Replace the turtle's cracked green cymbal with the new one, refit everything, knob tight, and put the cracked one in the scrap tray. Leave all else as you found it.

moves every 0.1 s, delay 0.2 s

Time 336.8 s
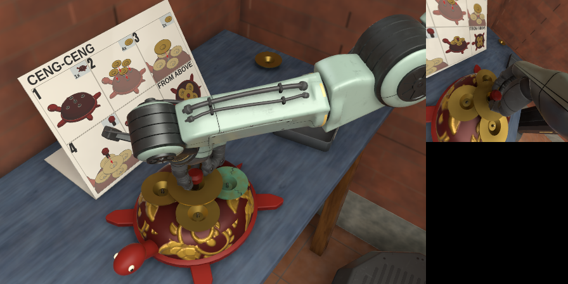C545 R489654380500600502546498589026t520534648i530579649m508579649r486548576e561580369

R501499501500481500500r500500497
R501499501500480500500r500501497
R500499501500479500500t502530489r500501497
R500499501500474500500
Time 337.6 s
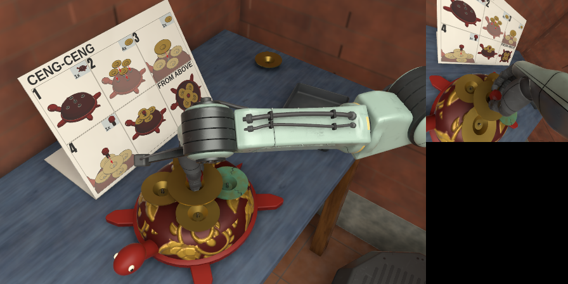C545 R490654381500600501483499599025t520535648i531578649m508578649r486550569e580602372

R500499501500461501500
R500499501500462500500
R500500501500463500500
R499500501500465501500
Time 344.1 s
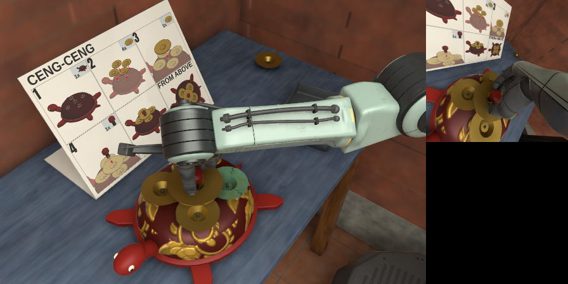C545 R489654381499600501519499598042t519525649i531587650m508586649r486549580e572593370

R500499500500511499500t500510500i500489500m500491501
R500498500500505500500t500511500i500494500m500489500
Rt500501500i500498500m500494500
Rt501505498i499495498m500497498
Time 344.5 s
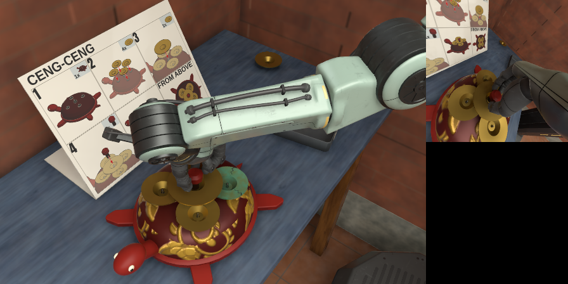C545 R489654381500600502545498589030t520531649i531580650m508581650r486549580e562580369

Rt502517495i499489497m500492496r500500497
R500500500t502524492i498487496m500490494r500500496
R500500500499496500500m500490496
R500500500499488500500t502524493i498487497m499489496r500500497
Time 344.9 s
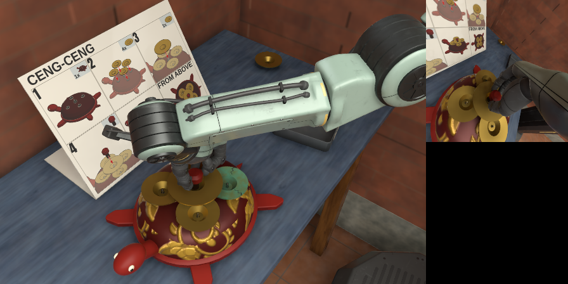C545 R490653381500600502546498589027t520532649i531578650m508578650r486549579e561580369

R500499500500481500500t502525492i498486496m499488496r500500497
R500499500500479500500t503527491i498485495m499487495r500500497
R501499500500480500500t503528491r500501497
R501499500500477500500t503531489i497484494m500486494r500501497
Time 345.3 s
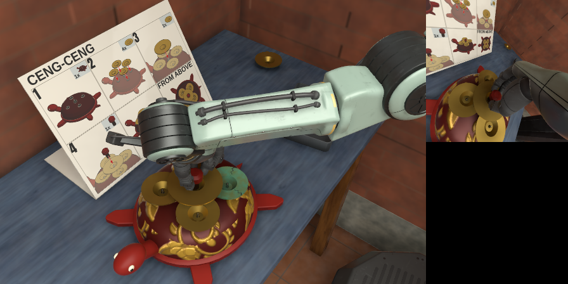C545 R490653381500600501531499595025t520533649i531577650m508577650r486549575e567588370

R501499500500471501500t503532489r500501497
R501499500500466501500i497483495r500501497
R500499500500464500500r500501497
R500499500500462500500
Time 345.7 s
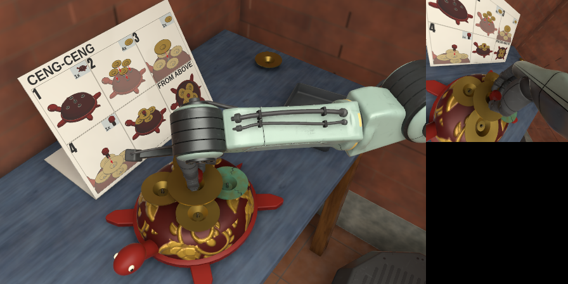C545 R490653381500600501495499600025t520534648i531577650m508577650r486550571e579600371

R500500500500461501500
R500500500500462501500
R500500500500463501500
R500500500499465500500
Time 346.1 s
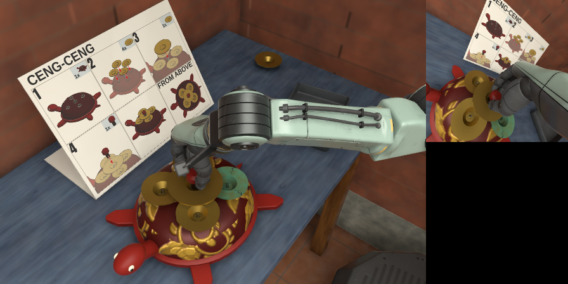C545 R490653381499600501441499581024t520534649i531577650m508577650r486551568e593612376

R500500501499467500500
R500500500500467500500
R500500500500468500500
R499500500499468500500
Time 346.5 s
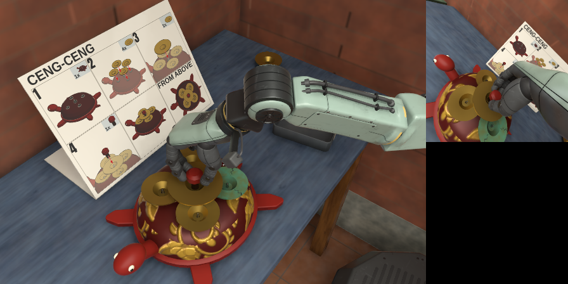C545 R490653381499600500408499539024t520534649i531577650m508577650r486551568e602617383

R499500500499468500500
R499500500499468500500
R499500500500467500500
R500500500500466500500
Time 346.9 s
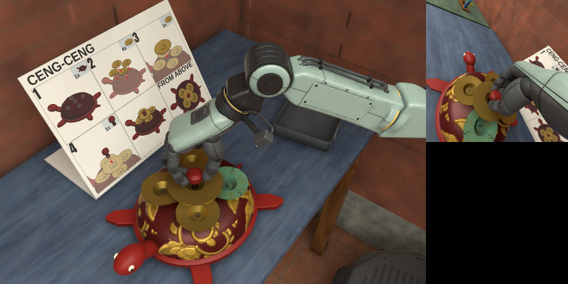C545 R489653382499600500400499491024t520533649i531577650m508577650r486551568e602618388

R500500500499466499500
R499500500499465499500
R499500500500464499500
R500500500500463499500
